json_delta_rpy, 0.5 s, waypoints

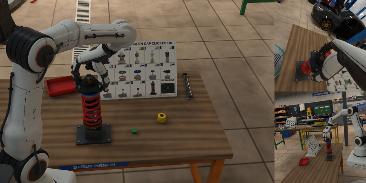R 523 -96 1007, 0 0 -100, 29 96 0, 106, tips 21 2 177, 34 129 178, 9 130 178, -14 57 94, -30 56 85. Base. Camera -550 -407 1861, 77 9 -63, 13 -99 2

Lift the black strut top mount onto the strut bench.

{"arm": {"position": {"x": 0.4, "y": -0.6, "z": 0.1}, "rotation": {"roll": -0.1, "pitch": 0.3, "yaw": 0.6}, "grip": 0.60, "thumb": {"thumb_x": 1.1, "thumb_y": 34.1, "thumb_z": -1.7}, "index": {"index_x": -0.9, "index_y": -18.8, "index_z": -0.1}, "middle": {"middle_x": 0.0, "middle_y": -18.3, "middle_z": -1.9}, "ring": {"ring_x": 0.0, "ring_y": 0.0, "ring_z": -3.5}, "little": {"little_x": 0.5, "little_y": 0.0, "little_z": -3.5}}, "base": {"forward": 0.0, "left": 0.2, "turn_left": 0.0}}
